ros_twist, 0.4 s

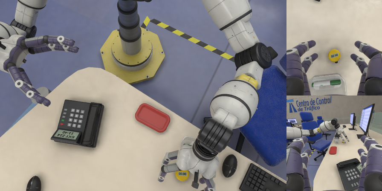R 648 -117 311, 22 97 -7, 97 -23 -5, 202, tips 29 -117 235, 29 116 235, -29 116 235, -29 -116 235. L 956 439 64, 50 -8 -86, -17 -99 0, 151, tips 29 92 235, 29 -85 235, -29 -84 235, -29 85 235. Camera 895 253 1031, -28 -5 -96, -17 99 0

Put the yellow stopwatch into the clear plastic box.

right_twist: {linear: {x: 0.000, y: 0.000, z: 0.000}, angular: {x: 0.00, y: 0.00, z: 0.00}}
right_gripper: {position: 0.202}
right_thumb: {thumb_x: 0.000, thumb_y: 0.000, thumb_z: 0.000}
right_index: {index_x: 0.000, index_y: 0.000, index_z: 0.000}
right_middle: {middle_x: 0.000, middle_y: 0.000, middle_z: 0.000}
right_ring: {ring_x: 0.000, ring_y: 0.000, ring_z: 0.000}
left_twist: {linear: {x: 0.002, y: 0.000, z: -0.059}, angular: {x: 0.00, y: 0.00, z: 0.00}}
left_gripper: {position: 0.122}
left_thumb: {thumb_x: 0.000, thumb_y: -0.028, thumb_z: 0.000}
left_index: {index_x: 0.000, index_y: 0.037, index_z: 0.000}
left_middle: {middle_x: 0.000, middle_y: 0.037, middle_z: 0.000}
left_ring: {ring_x: 0.000, ring_y: -0.036, ring_z: 0.000}
